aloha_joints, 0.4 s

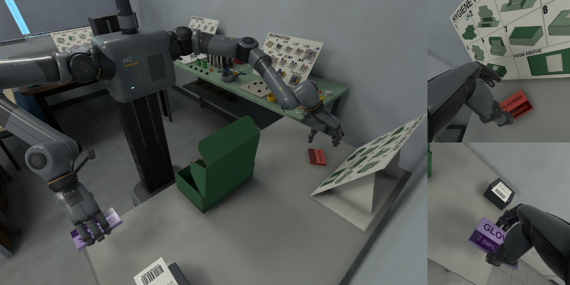R joints 20 103 -45 121 56 -31 51, 527 -402 908, 0 0 -100, 100 4 0, 59, tips 17 8 124, 27 84 125, 6 84 125, -16 85 121. L joints 67 58 -78 67 54 -58 76, 744 399 900, 0 0 -100, -79 -61 0, 74, tips 17 -1 124, 28 -92 125, 6 -92 125, -17 -93 121. Torso joints 640. Base. Camera 1012 -361 1458, -62 48 -62, 64 77 -4
[1.166, 1.008, -1.370, 1.173, 0.940, -1.020, 1.327, 0.77, 0.017, -0.001, 0.124, 0.028, -0.092, 0.125, 0.006, -0.092, 0.125, -0.017, -0.093, 0.121, 0.344, 1.804, -0.790, 2.114, 0.985, -0.546, 0.886, 0.62, 0.017, 0.008, 0.124, 0.027, 0.084, 0.125, 0.006, 0.084, 0.125, -0.016, 0.085, 0.121, 0.640, 0.000, 0.000, 0.000]

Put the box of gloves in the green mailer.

[1.166, 1.008, -1.370, 1.172, 0.941, -1.019, 1.326, 0.77, 0.017, -0.001, 0.124, 0.028, -0.092, 0.124, 0.006, -0.093, 0.125, -0.016, -0.093, 0.121, 0.346, 1.773, -0.775, 2.194, 0.911, -0.596, 0.940, 0.47, 0.017, 0.025, 0.122, 0.026, 0.074, 0.125, 0.006, 0.080, 0.124, -0.016, 0.083, 0.121, 0.640, 0.000, 0.000, 0.000]
